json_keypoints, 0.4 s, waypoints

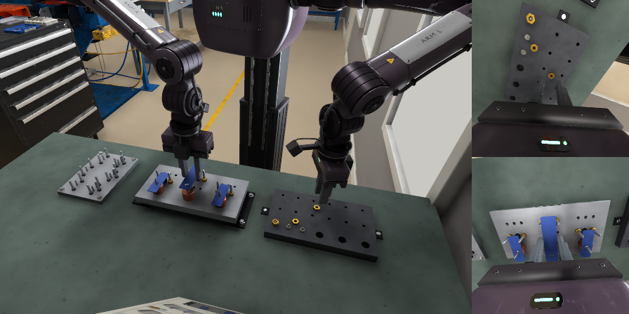R 397 30 92, 0 0 -100, -23 97 0, 27. L 297 337 77, 0 0 -100, -86 -50 0, 24. Base. Camera 824 395 571, -69 -38 -61, -49 87 0
{"right": {"points": [397.3, 30.0, 211.9, 402.4, 7.0, 91.9, 391.6, 52.7, 91.9]}, "left": {"points": [297.6, 336.9, 197.4, 278.6, 325.8, 77.5, 316.2, 347.7, 77.4]}, "base": [0.0, 0.0, 0.000]}

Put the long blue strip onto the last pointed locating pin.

{"right": {"points": [396.5, 29.9, 209.4, 398.6, 20.1, 89.4, 393.9, 39.6, 89.4]}, "left": {"points": [297.5, 336.7, 197.5, 278.5, 325.7, 77.5, 316.2, 347.6, 77.5]}, "base": [-0.1, 0.1, 0.000]}
